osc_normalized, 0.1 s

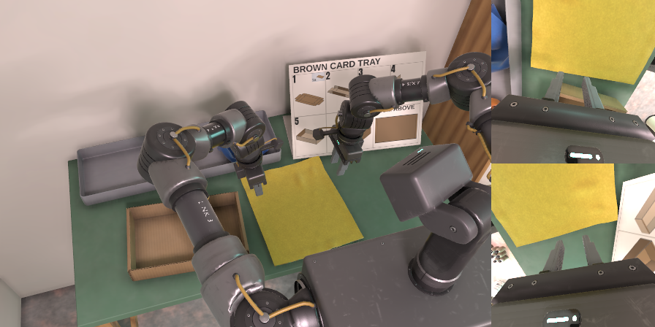R 565 -114 107, 0 10 -99, 100 1 0, 36. L 564 129 104, 0 -14 -99, -100 -1 0, 36. Base. Camera -175 339 1203, 59 -14 -79, -26 -96 -2

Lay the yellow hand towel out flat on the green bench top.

[-0.119, -0.003, -0.007, -0.010, 0.002, 0.013, 0.30, -0.127, -0.004, -0.004, 0.006, 0.003, 0.010, 0.35, 0.000, 0.000, 0.000]
